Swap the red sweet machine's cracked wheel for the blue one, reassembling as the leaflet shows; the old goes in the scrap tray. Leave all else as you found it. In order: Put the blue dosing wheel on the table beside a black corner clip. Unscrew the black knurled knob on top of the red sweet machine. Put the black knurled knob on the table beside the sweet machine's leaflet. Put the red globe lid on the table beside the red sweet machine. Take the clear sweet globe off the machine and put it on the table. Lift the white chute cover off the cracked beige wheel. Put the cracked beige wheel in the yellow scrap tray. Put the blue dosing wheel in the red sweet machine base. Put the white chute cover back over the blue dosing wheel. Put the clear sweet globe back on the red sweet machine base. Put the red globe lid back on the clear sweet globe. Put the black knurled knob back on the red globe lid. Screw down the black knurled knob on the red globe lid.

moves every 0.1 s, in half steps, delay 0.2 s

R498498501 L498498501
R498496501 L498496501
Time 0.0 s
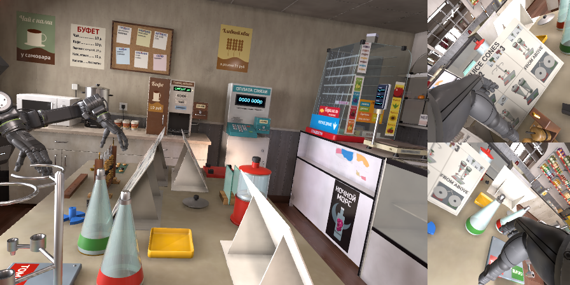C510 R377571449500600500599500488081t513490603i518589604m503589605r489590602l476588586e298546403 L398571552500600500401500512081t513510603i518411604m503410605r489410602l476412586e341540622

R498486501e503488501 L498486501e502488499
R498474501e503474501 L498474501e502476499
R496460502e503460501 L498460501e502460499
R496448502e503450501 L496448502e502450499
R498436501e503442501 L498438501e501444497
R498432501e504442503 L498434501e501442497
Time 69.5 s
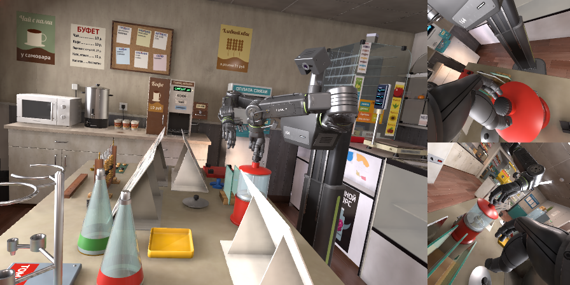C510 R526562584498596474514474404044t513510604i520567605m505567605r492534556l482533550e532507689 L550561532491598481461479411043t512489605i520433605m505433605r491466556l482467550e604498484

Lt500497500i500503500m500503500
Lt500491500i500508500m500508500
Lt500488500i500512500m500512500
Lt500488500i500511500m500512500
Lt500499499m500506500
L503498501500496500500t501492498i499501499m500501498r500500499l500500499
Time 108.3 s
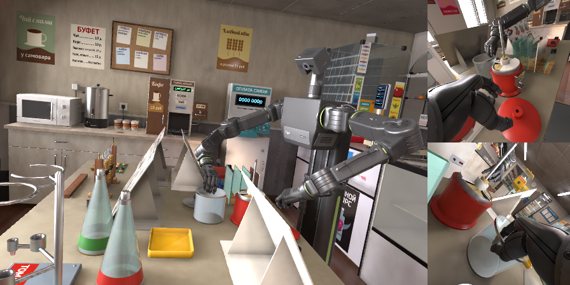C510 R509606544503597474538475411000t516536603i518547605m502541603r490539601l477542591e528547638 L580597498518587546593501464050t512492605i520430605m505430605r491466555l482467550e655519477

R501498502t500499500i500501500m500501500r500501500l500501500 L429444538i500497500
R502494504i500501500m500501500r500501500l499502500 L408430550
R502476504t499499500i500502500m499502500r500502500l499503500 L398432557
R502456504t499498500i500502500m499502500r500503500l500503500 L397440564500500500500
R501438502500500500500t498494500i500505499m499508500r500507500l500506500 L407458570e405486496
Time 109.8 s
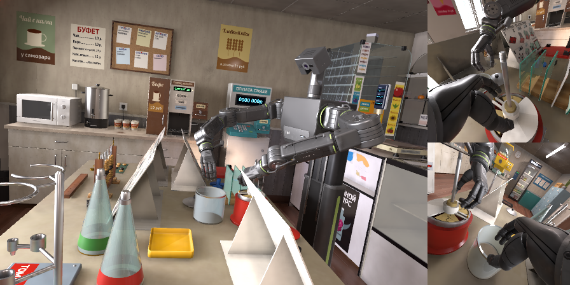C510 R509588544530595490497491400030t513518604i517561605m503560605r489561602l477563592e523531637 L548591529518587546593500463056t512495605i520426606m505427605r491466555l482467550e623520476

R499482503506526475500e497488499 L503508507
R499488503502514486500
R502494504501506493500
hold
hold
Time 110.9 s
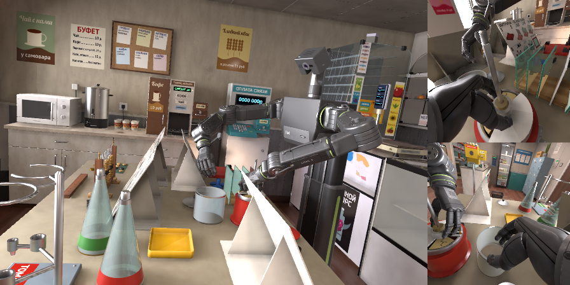C510 R509584544549586488475500403030t513518604i517561605m503560605r489561602l477563592e523529637 L549595531518587546593500463038t512486605i520435606m505436606r491466555l482467550e622521476

Lt501503500i500513500m500499499
Lt501493499i500502499m499505498r500500499
L501496502t502481496i499502498m499509497r500500497l501499498
L501482502t502475494i498503497m499511497
L501462502t502479495i498508498
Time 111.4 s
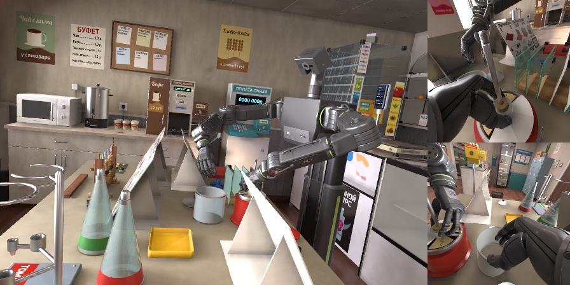C510 R509584544549586488475500403030t513518604i517561605m503560605r489561602l477563592e523529637 L549595531518587546593500463032t512485605i520441606m505440605r491466554l482467549e622521476

L502434504t501485497i499508498m500508498r500500498l500500498e509464496
L502412504t500486497r500500498e514456493
L502392504t500484497i499509498m500509498r500500498l500500498e522454496
L502384504t501482496i499510498m500510497r500500498l500500498e525454497
L502380504t502479495i499511498m500511497r500500498e520458500
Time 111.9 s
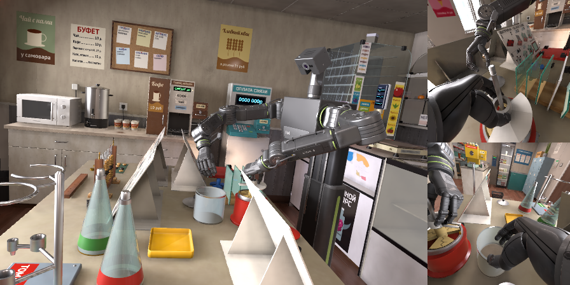C510 R509584544549586488475500403030t513518604i517561605m503560605r489561602l477563592e523529637 L549581531518587546593500463031t512484604i520441605m505440605r491466551l482467546e625514475

L502382504r500499498l500499498e518462500
L501398502r500499498e514466502
L501420502i498510497e510474502
L502452504e503488501
L502476504
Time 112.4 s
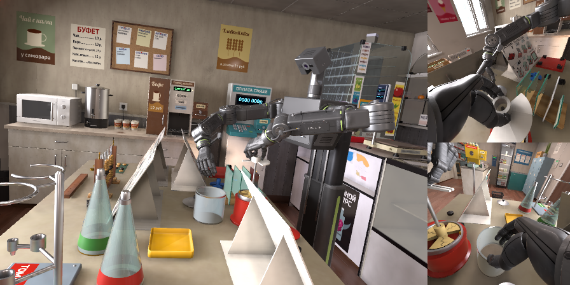C510 R509585544549586488475500403030t513518604i517561605m503560605r489561602l477563592e523529637 L549557531518587546593500463031t512484604i520442606m505440606r492465548l482466544e630506475

Lt501485497i499507498m500508497r500499499l500499499
hold
Lm500508498
hold
Re504520500
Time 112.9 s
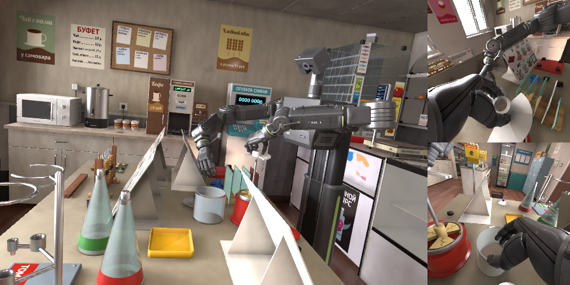C510 R509584544549587488475500403030t513518604i517561605m503560605r489561602l477563592e523529637 L549555531518587546593500463031t512484604i520441605m505440606r492464547l481465543e631505475

Re508538503
Re512552503
Re515558499
Re518558496
R504490509e517552503 L500492491500498500500
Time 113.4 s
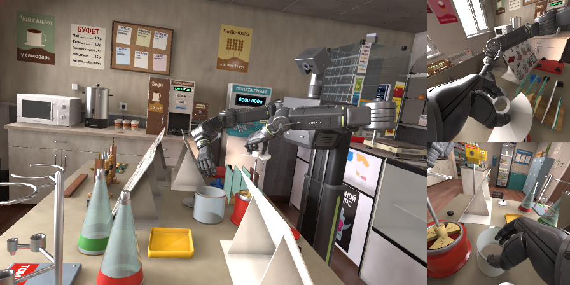C510 R509584544549587488475500403030t513518604i517561605m503560605r489561602l477563592e524536638 L549555531518587546593500463031t512484604i520441605m505440606r492464547l481465543e631505475

R512470521e508530521 L496478469500496500500
R521450535 L493466439500492500500
R530436545 L490458412500484500500
R543432548500504500500 L489460388500476500500t502484497m500509497
R554438545499512498500 L498470368500468500500t502482496i499508498m500510497e539504499
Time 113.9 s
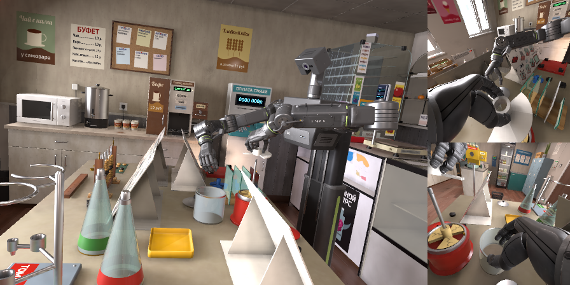C510 R511577548548587488475500403030t513518604i517561605m503560605r489561602l477563592e525541644 L547550522516587547594500467031t512484604i520441605m505440606r492464547l481465543e634506475

R562452537499520498500 L505484361499466498500t502480495i499509498m500511496e538504500
R568468523499528498500 L511494362499466498500t502479495i499510498
R571486506501536497500 L512500380497472499500
R575502487501544497500 L509502407498480501500
R581516464499552498500 L505502440
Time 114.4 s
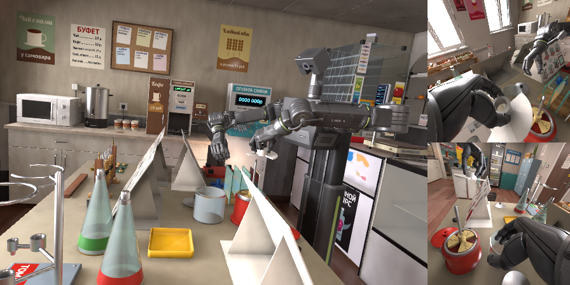C510 R524568554545587480459500409030t513518604i517561605m503560605r489561602l477563592e525538659 L547546493505586550600500490030t512484604i520442605m505440606r492464547l481465543e642508475

R584528443499558498500 L502500471
R577534433497558499500
R563540437498548501500 L502498499499498498500t501485497i499507498m500508497
R547544449498534501500
R532544465498518501500
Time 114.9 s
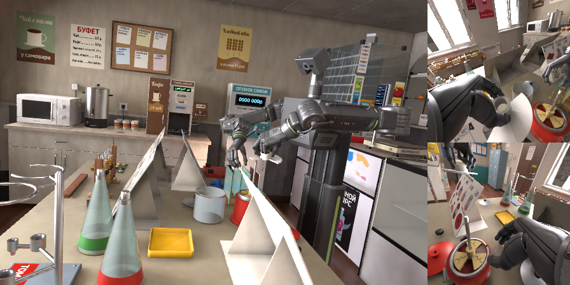C510 R541575541533587463425501434030t513518604i517561605m503560605r489561602l477563592e527546649 L548547484503586550600500495031t512484604i520442605m506440605r492464547l481465543e643508475

R519538480
R510522493
hold
hold
hold
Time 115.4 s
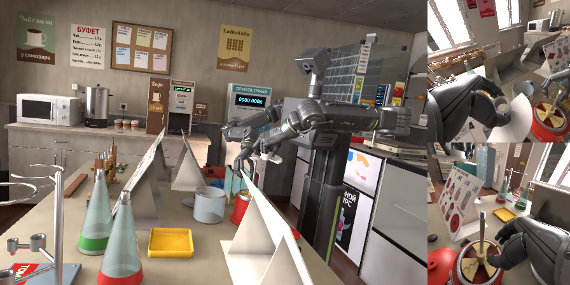C510 R544581537531587461422500438030t513518604i517561605m503560605r489561602l477563592e531552643 L548547484503586550600500495031t512484604i520442605m506440605r492464547l481465543e643508475

Rt500499501i501501501
Rt499494502i501507502m500504501r500497499l500499500
Rt499484502i501515502m501513502r501483489l502489497
Rt500477499i502522499m502522501r502473471l505474485
Rt501478497i502520497m502524499r502477463l505472470
Rr501491469l502482466
Rr501499484
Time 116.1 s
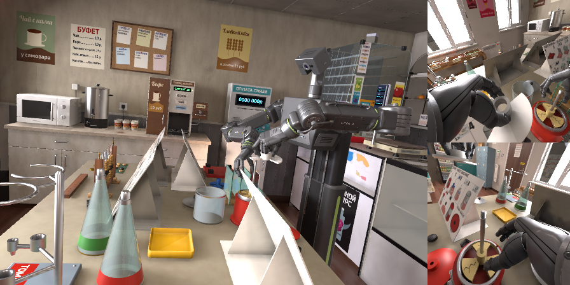C510 R544581537531587461422500438067t512499606i519580606m504577607r491537582l481543583e531552643 L548547484503586550600500495031t512484604i520442605m506440605r492464547l481465543e643508475

Rl500500488
Ri500501500m500501500r500500498l500501496
Rr500501497l500501497 Lt502485497i498507498
hold
Rr500500498
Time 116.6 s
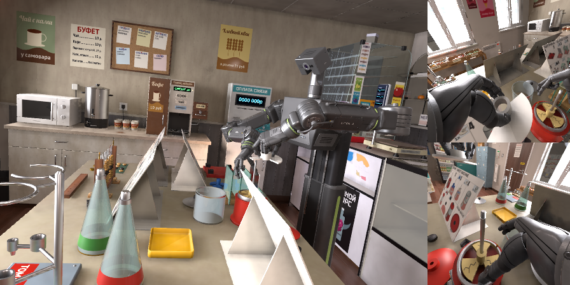C510 R544581537531587461422500438081t513489603i520590604m505589605r492533558l482532551e531552643 L548547484503586550600500495031t512484604i520442605m506440605r492464547l481465543e643508475

R503504501t499508501i500497501m500496500
R509522491t499514501i500491501m500491500
R517540483t500516501i500489501m500488500e513518481
R522554476t500513500i500488500m500488500e519524474
R522558476t500506500i500489500m500488500
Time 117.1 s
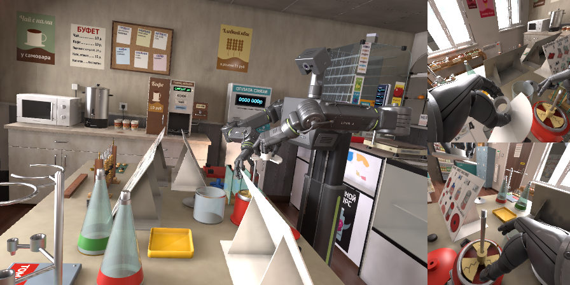C510 R545584536531587461422500438071t512499604i520583606m505583605r492534556l482533550e532554641 L548547484503587550600500495031t512484604i520441605m506440605r492464547l481465543e643508475

R517546481t500508500i500497500m500496500
R513532490t501523497i499490500m500490499r500500498l501500498
R509516496t500502500i500500499m500499500r500501500l501500500
R504506500t500494500i500498499m500499500r500500501
Ri500502500r500500501l500500501
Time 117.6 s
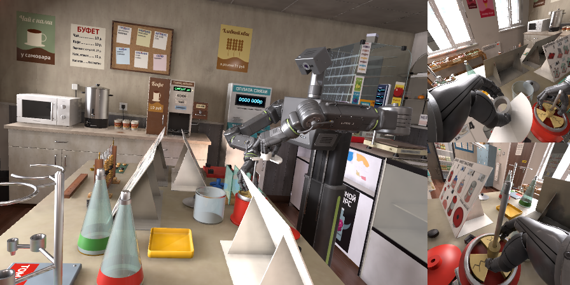C510 R548594531531587461422500438036t513520604i520569606m505568605r492534555l482533549e535558637 L548547484503586550600500495031t512484604i520441605m506440605r492464547l481465543e643508475

hold
hold
R501498502t500504500i500496500m500497500
R501496502499500503500t500510500i500491500m500491500
Rt500513500i500488500m500488500
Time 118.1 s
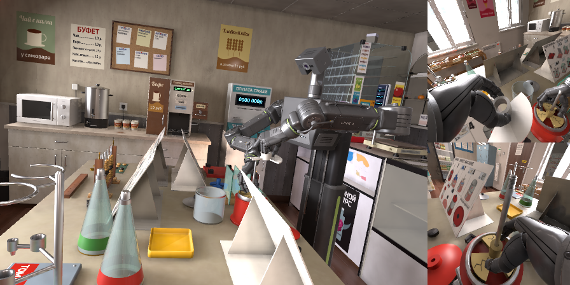C510 R549594531531587461422500438046t513510604i520569605m505569605r492534556l482533550e535559637 L548547484503586550600500495031t512484604i520441605m506440605r492464547l481465543e643508475

R501498502t500511500i500488500m500488500
Rt500510500i500488500m500488500
Rt500506500i500494500m500495500
Rt500497500i500495500m500497500
R501496502t501506498i500497499m500497498r500500499l500500499
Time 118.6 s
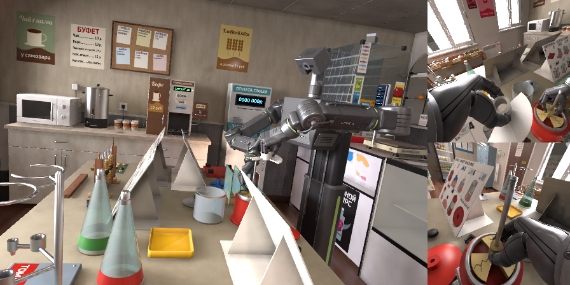C510 R549594531530587461422499438018t513523605i520553606m505554606r492534556l482533550e536559637 L548547484503586550600500495031t512484604i520441605m506440605r492464547l481465543e643508475

R501480502t501514496i499495498m500494497r500500497l500500498
R501458502t501516496l501500498 L502498504
R501428502t501515496i499494498m500493498l501500498e480466490
R501402502t501516495i499493498m499492497r500500498l501500498e474452486
R501384502t501518494i499492498m499491497r500500498l500500498e471442480
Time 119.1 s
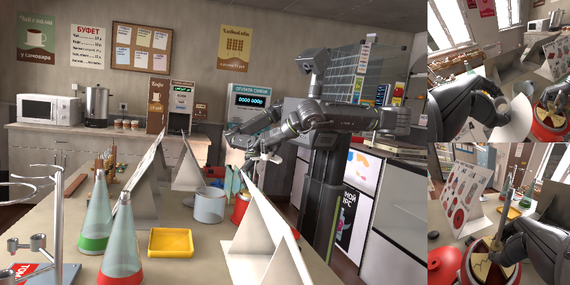C510 R549588531530587461421499438016t513523605i520551605m505553605r492534553l483533548e534556637 L548547484503586550600500495031t512484604i520441605m506440605r492464547l481465543e643508475

R501374502t501520493i499492497m499490496r500500498l500500498e472438478
R502370504m500491496r500500498l500500498e467420478
R502372504r500500498e462392480
R502388504r500500498l500501498e466388485
R502410504e475398490
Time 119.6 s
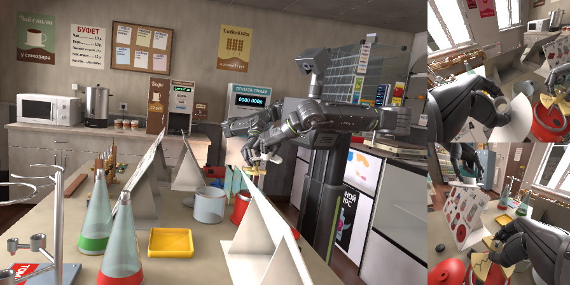C510 R549562531530587460421499438015t513524604i520551605m505553605r492533550l482533545e527541633 L548547484503586550600500495031t512484604i520441605m506440605r492464547l481465543e643508475

R502442504e488436493 Lt500485497i499506499
Rm500490496r499501499l500501499e496470495
hold
hold
hold
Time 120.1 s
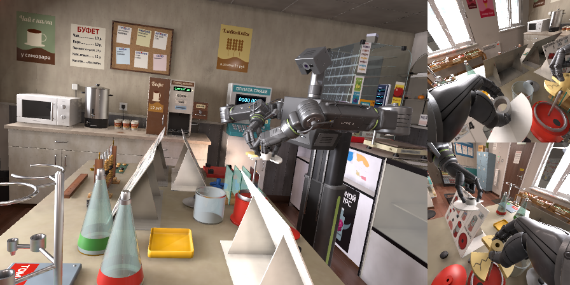C510 R549550531530587461421499438015t513524604i520551605m506553605r491534548l482534543e524528632 L548547484503586550600500495031t512484604i520441605m506440605r492464547l481465543e643508475

Rr500501499l500501500 B500501500
B504506500
R503498501 B511515501
B518526501
R498502492502500499500 B525536501
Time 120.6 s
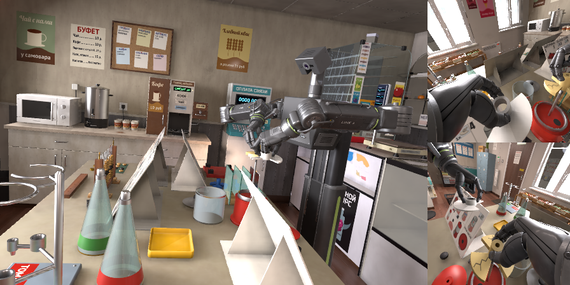C510 R548550529530587460422499438015t513524604i520551605m506553605r491535547l482535543e523528628 L548546482503587550600500495031t511484604i520441605m506440605r492464547l481465543e642508471

B530544502
B533548502
B534550502
B534549502
B532546502
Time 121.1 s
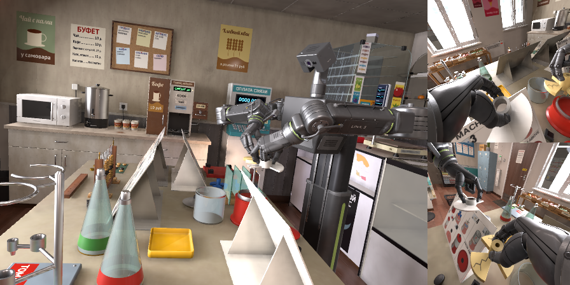C510 R542551498531587461422500437015t513524604i520551605m506553605r491535547l482535543e517527599 L542547451502586550600499496031t511484604i520441605m506440605r492464547l481465543e637508443

B528540502
Rm499489495r500501499 B522532501
B515522501
Lt502485497 B508512500
hold
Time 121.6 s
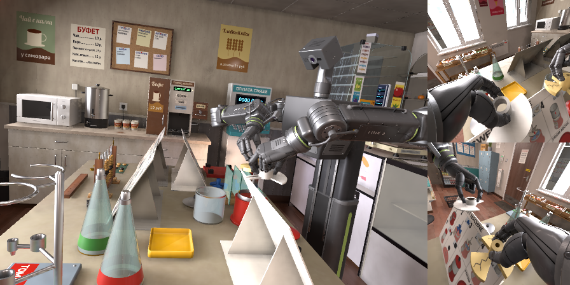C510 R538551473531587462422500437015t513524604i520551605m505553605r491536547l482535543e511527575 L537547426502586550600499497031t511484604i520441605m506440605r492464547l481465543e633508419

hold
hold
hold
hold
hold
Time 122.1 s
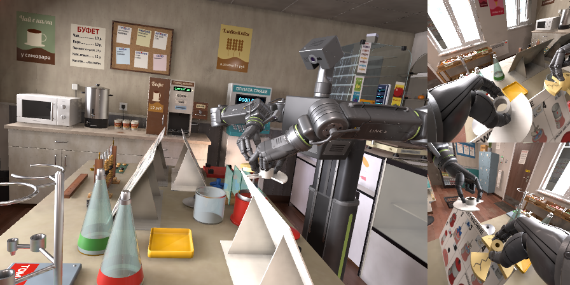C510 R538550474531587461422500437015t513524604i520551605m505553605r492536547l482535543e511527574 L537546427502587550600500497031t512484604i520441605m506440605r492464547l481465543e632508418

hold
hold
hold
hold
hold
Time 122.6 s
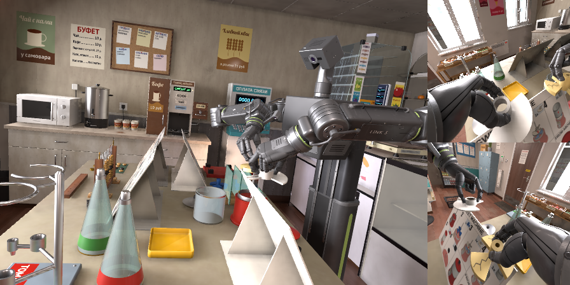C510 R538550474531587461422500437015t513524604i520551605m505553605r492536547l482535543e511527574 L537547427502587550600500497031t512484604i520441605m506440605r492464547l481465543e632508418

R481490507500504500500e495482509
R457482511501508502500e490462520
R429476513501512502500e489460527
R411478513501516502500e491468524
R404490507501520502500
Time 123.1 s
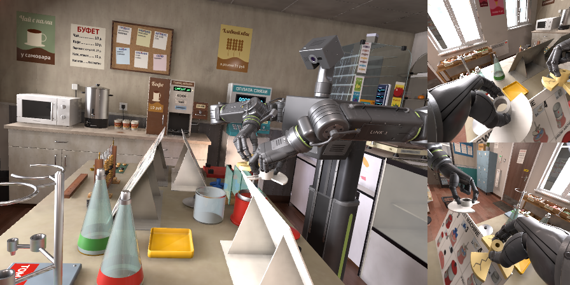C510 R531548474529587461420500440015t513524604i520551605m505553605r492536547l482535543e510523576 L537547427502586550600500497031t512484604i520441605m506440605r492464547l481465543e632508418

R403506501502524504500
R404526494502526504500
R406548489502530504500
R409572485503534505500
R412592482504536505500e514540465
